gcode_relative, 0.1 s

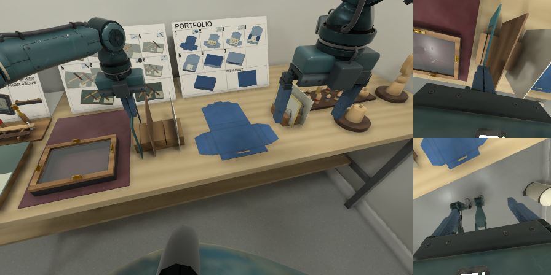R 392 -234 256, 0 0 -100, 0 -100 0, 110. L 589 162 140, 0 0 -100, 15 -99 0, 1. Base. Camera 111 -8 489, 71 -7 -70, -10 -99 0

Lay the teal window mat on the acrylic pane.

T2 G91 G1 X-1.0 Y1.0 Z10.1 A0.3 B-0.2 C-0.2 S0.0
